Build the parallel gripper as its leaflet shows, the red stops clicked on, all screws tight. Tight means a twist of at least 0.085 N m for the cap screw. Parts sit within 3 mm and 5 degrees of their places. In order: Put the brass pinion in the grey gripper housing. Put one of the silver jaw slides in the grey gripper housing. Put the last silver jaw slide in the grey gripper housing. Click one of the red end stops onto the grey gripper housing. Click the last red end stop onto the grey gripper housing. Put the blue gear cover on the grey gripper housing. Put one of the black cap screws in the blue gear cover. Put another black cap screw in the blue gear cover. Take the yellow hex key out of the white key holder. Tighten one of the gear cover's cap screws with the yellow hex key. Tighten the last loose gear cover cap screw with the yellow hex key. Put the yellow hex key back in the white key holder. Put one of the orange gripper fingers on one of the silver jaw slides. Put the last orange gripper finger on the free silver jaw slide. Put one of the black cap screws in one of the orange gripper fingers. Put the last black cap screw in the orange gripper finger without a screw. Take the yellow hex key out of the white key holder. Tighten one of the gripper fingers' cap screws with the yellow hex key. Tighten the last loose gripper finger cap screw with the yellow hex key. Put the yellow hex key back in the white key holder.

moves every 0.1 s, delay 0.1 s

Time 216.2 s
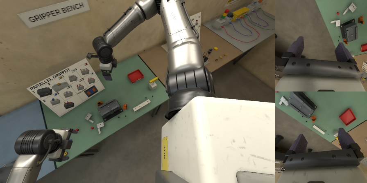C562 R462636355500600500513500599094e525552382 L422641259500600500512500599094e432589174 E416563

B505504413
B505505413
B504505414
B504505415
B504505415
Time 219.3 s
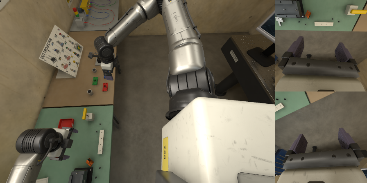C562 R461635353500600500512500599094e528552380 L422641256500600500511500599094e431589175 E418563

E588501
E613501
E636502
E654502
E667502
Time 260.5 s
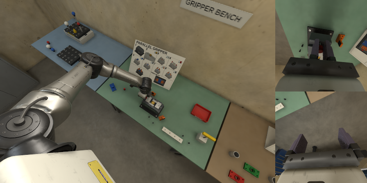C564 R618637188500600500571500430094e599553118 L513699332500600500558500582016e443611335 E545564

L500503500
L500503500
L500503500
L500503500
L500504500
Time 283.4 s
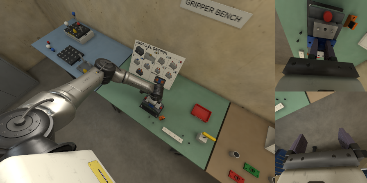C565 R618637188500600500571500430094e599553118 L530699321500600500557500582024e458616330 E545564

hold
hold
hold
L500491500
L500483500e498489507
L500481500501502500503
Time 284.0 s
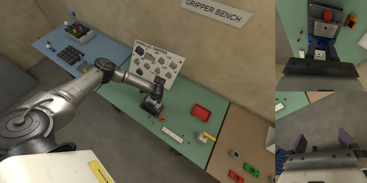C565 R618637188500600500571500430094e599553118 L530697320500600500557500582031e458615331 E545564

L498485497501505501500
L496492489502513504500
L494497483505523506500
L492500475509534507494
L489502470512542508500
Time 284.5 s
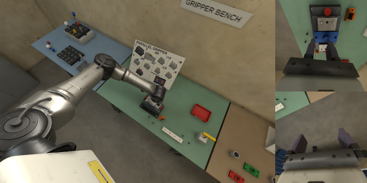C564 R618637188500600500571500430094e599553118 L528692315495600507576500565034e459611333 E545564

L488509467515547507500
L489517467516548504505
L492526469514544501500
L494530473512538500500
L496525480509527499500
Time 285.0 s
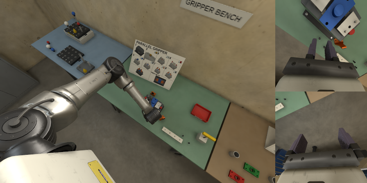C565 R618637188500600500571500430094e599553118 L523699300503594534600499494028e468612329 E545564

L497516488506517499500
L499507495502508499500
hold
L500500500
hold
hold
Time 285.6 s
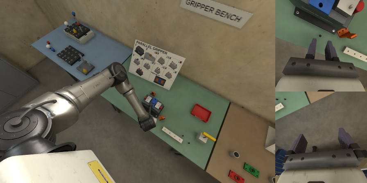C564 R618637188500600500571500430094e599553118 L522706294515591540594500465029e471616325 E545564

hold
L501509504
L502517509
L502523511
L503524512
L503522511
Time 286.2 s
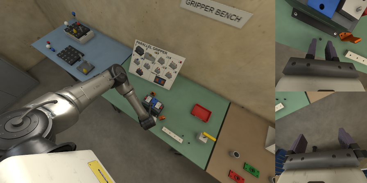C565 R618637188500600500571500430094e599553118 L523712297514591540594500466029e471619324 E545564

L503518508
L502512505
L502507503
L501503502
hold
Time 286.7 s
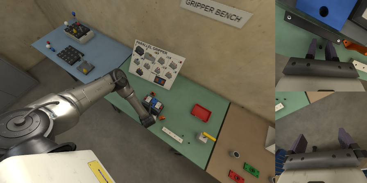C565 R618637188500600500571500430094e599553118 L524721301515591540594500466029e472622321 E545564

hold
L500500500501500500472
hold
hold
hold
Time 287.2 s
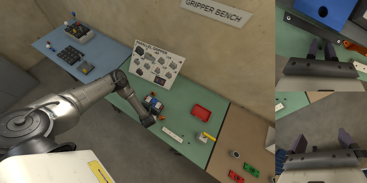C565 R618637188500600500571500430094e599553118 L524721301515590540594500466021e472623320 E545564

hold
hold
hold
hold
L500492500
L500482500e501487509
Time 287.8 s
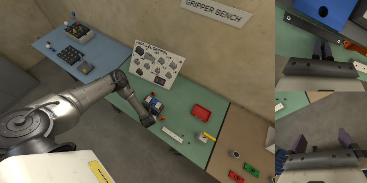C565 R618637188500600500571500430094e599553118 L524721301515590540594500466008e472623320 E545564

L500469501
L500458501
L501453502
L503451506
L507451516
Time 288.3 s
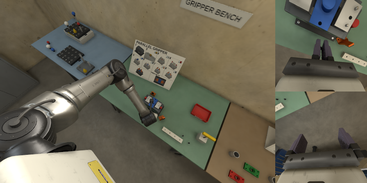C565 R618637188500600500571500430094e599553118 L524704301515590540594500465008e471612328 E545564

L511453526
L516466538
L519482545
L519504545
L516519539
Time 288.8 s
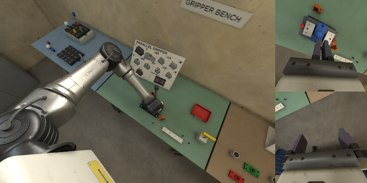C564 R618637188500600500571500430094e599553118 L530684316514590540594500466008e468597336 E545564

L511522527
L506516517
L502511507
L500508501
L500506500
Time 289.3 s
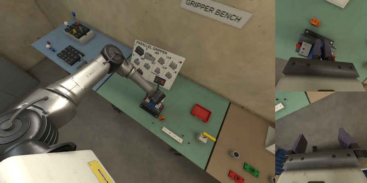C564 R618637188500600500571500430094e599553118 L536692330514590540594500466008e469600335 E545564

L500504500
L500502500
hold
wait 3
L500501500
L499502500
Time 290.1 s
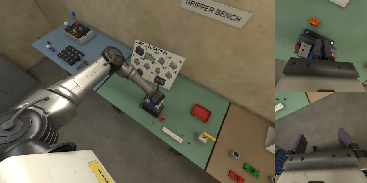C565 R618637188500600500571500430094e599553118 L536694330515590540594500465008e469601334 E545564

L499503500
L500503500
L500503500
L500503500
L499504500
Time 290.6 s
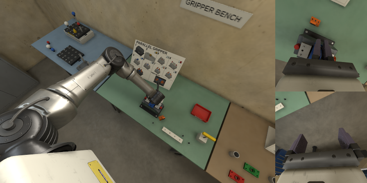C564 R618637188500600500571500430094e599553118 L536696330515590540594500466008e469602334 E545564

L500504500
L500504500
hold
hold
L500500500
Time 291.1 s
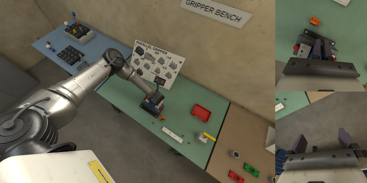C564 R618637188500600500571500430094e599553118 L535697330515590540594500465008e470603333 E545564

hold
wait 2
L500500500500500500515
L500500500500500500508
hold
hold
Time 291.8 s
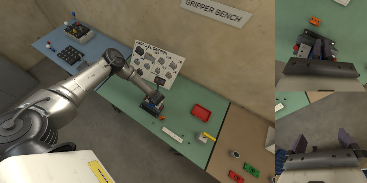C564 R618637188500600500571500430094e599553118 L535697330515590540594500465008e470603333 E545564

hold
hold
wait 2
L500493500
L499487499499499500500
L498483494498494501500
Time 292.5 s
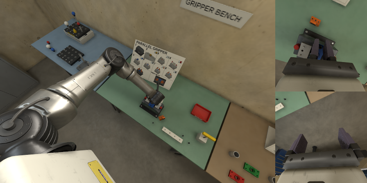C565 R618637188500600500571500430094e599553118 L535695330515590540594500466016e469602333 E545564

L497486487496487501512
L495492475492478501500
L493498465489469501500
L492503457487462500500
L491508453486459499500
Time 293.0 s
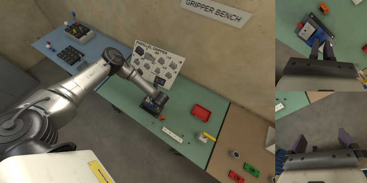C564 R618637188500600500571500430094e599553118 L533690318500595530600499503021e470602333 E545564

L491516452486457496500
L492524453487458494500
L494529457489462493500
L495530464492468493500
L497523475495477495500
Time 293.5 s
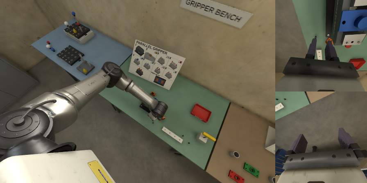C565 R618637188500600500571500430094e599553118 L529701294496600504571500570028e466618327 E545564

L498515485497486497500
L500506494499494498500
hold
L500500501
hold
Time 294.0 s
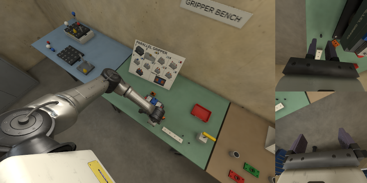C565 R618637188500600500571500430094e599553118 L528707288499600500557500582028e463625322 E545564

hold
hold
L500510500
L500520501
L499526500
L500526501
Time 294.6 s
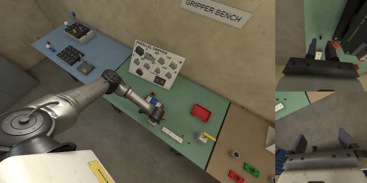C564 R618637188500600500571500430094e599553118 L528711289499600500558500582028e464627321 E545564

L500524501
L499520500
L500513500
L500508500
hold
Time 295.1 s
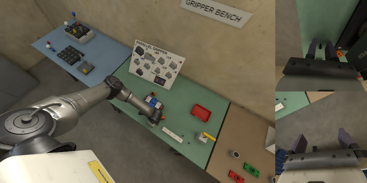C565 R618637188500600500571500430094e599553118 L528722289499600500558500582028e465632316 E545564

hold
hold
L500500500500500500472
hold
hold
hold
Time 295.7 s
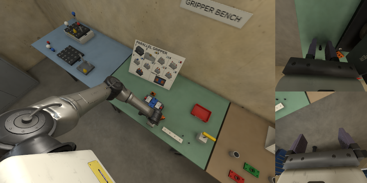C565 R618637188500600500571500430094e599553118 L528723289499600500558500582028e465632315 E545564

hold
hold
hold
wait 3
L500492500
L500482501500498500500e498489511
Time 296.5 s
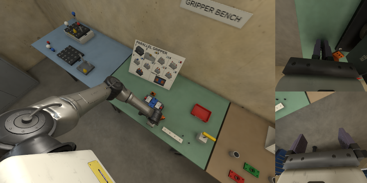C565 R618637188500600500571500430094e599553118 L528723289499600500558500582008e465632315 E545564

L499468507500493500500
L498458512500486500500
L496452520500476500500
L494453527499467500500
L492460533499460500500
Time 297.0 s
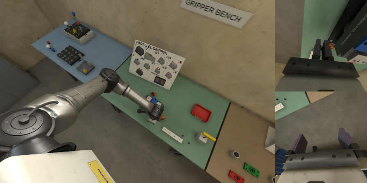C564 R618637188500600500571500430094e599553118 L527706293500600501540500592008e460624324 E545564

L491471535500457501500
L492486532500460501500
L494498527500466500500
L495504519500476500500
L497504511500485500500
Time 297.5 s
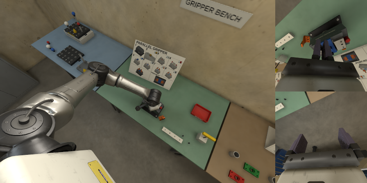C564 R618637188500600500571500430094e599553118 L523693310500600499471500596008e448620329 E545564

L499505505
L500506502
L500506500501500500500
L500504500
hold
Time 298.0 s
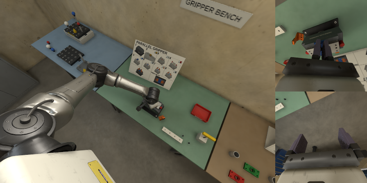C565 R618637188500600500571500430094e599553118 L522695313500600500458500591008e447622329 E545564

L500501500
hold
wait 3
L501501499
L501503499
L500504500
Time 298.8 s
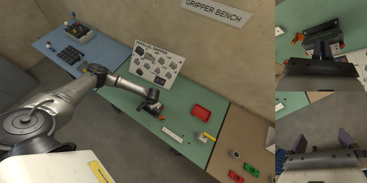C564 R618637188500600500571500430094e599553118 L523697313500600500458500591008e447622328 E545564

L499503500
L500502500
L501503500
L501504500
L500504500
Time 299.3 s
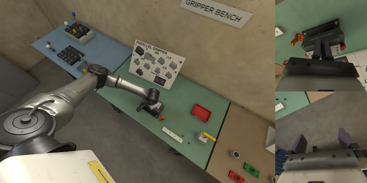C565 R618637188500600500571500430094e599553118 L523698313500600500458500591008e448623328 E545564

hold
hold
L500501500499500500514
L500501500499500500508
L500501500500500500500
hold
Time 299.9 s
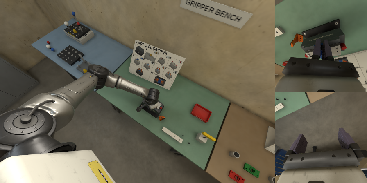C564 R618637188500600500571500430094e599553118 L523699313500600499458501591008e448623327 E545564

hold
hold
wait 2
L500491500
L500481500
L500470500
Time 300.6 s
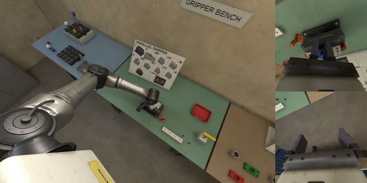C565 R618637188500600500571500430094e599553118 L523699313500600500458500591016e448623328 E545564

L500467500e496484511
L500479500
hold
hold
hold
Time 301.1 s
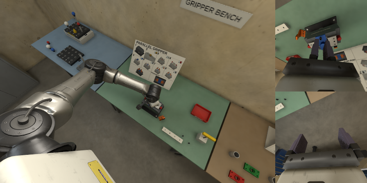C564 R618637188500600500571500430094e599553118 L523687313500600500458500591016e446617331 E545564

hold
R500498500 L500498500
R500491500e500491500 L500491500e500491500
R500483500e500482500 L500482501e500482500
R500477500e500477500 L500478501e500477500
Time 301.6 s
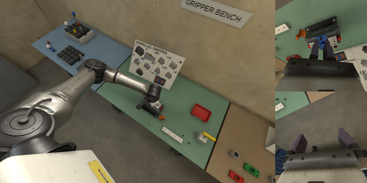C565 R618635188500600500571500430094e599552118 L522685313500600500458500591016e446616331 E545564

R500479500e500478500 L500480500e500479500
R500485500e501482501 L500485499e500483499
R500493500e501491501 L500492500
hold
hold
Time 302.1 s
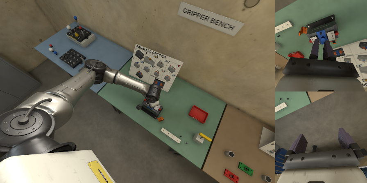C564 R616633192500600500571500429094e596549122 L520683317500600500458500591016e444613335 E545564

hold
hold
B500499499
B501493494
B503482484
B505469473
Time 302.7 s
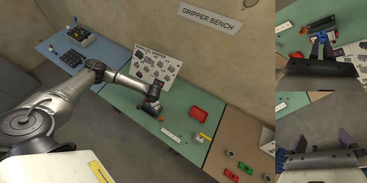C564 R616633191500600500570500429094e596549121 L521683317500600500459500591016e445613335 E545564

B508457462
B511448454
B514442449
B518439447
B520440446
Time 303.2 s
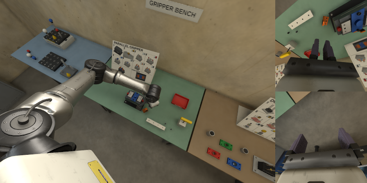C564 R613636189500600500570500429094e595552115 L519686315500600500459500591016e448616333 E545564

B520444448
B520450453
B519459461
B516470471
B510482482
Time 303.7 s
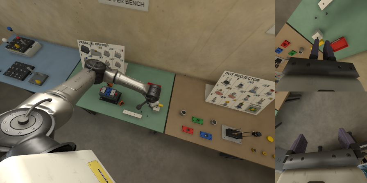C563 R617634193500600500570500429094e596550124 L523684319500600500459500591016e446615339 E545564

hold
hold
hold
hold
hold
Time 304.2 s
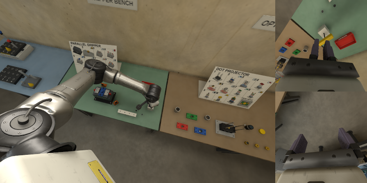C564 R620636193500600500571500430094e601552123 L524686317499600500458500591016e448616335 E545564

hold
L500500501500501500500
L502500502500504500500
L503500506500509500526
L507502511500519500500
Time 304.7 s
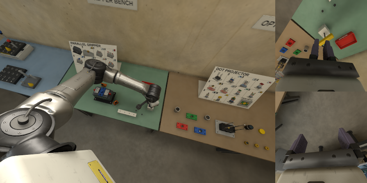C564 R620636193500600500571500430094e601552123 L525686317500600500460500592016e448616335 E545564

L510506516500527500500
L511515518500530500500
L511521517500530500500
L508519513500523500500
L505513508500514499500
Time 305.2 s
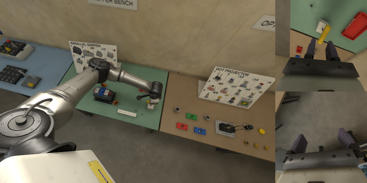C564 R620636193500600500571500430094e601552123 L529690324499600500499500600032e454615335 E545564

L502507504500506500500
L500503501500502500500
hold
hold
hold
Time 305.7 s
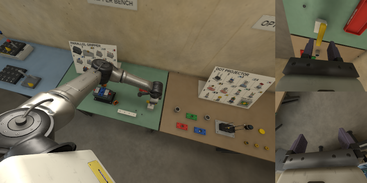C564 R620636193500600500571500430094e601552123 L531695328500600500518500598042e456615335 E545564

hold
L499509499500503500500
L498519498500505500500
L497527496500505500500
L498527498500504500500
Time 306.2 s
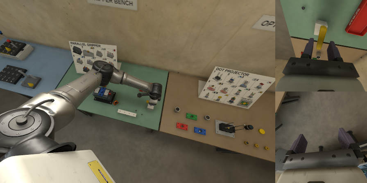C564 R620636193500600500571500430094e601552123 L530700327500600499522501597042e457617333 E545564

L499524499
L500519500
L500513500
L500508500
L500504500
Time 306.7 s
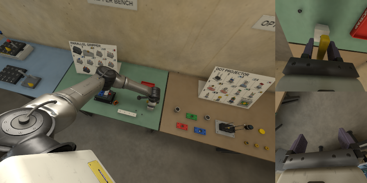C564 R620636193500600500571500430094e601552123 L530711326499600499525501597042e460622329 E545564

hold
hold
L500500500500500500466
hold
hold
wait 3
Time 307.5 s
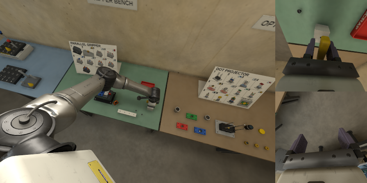C564 R620636193500600500571500430094e601552123 L530712326500600500525501597031e460623329 E545564

hold
hold
hold
hold
L500496500
L500492500
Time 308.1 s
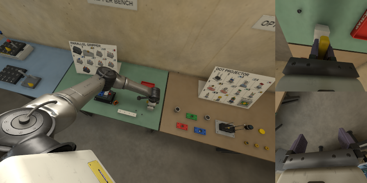C564 R620636193500600500571500430094e601552123 L530712326499600500525501597017e460623329 E545564

L500488501
L500485501
L500481500
L500479500
L501480501
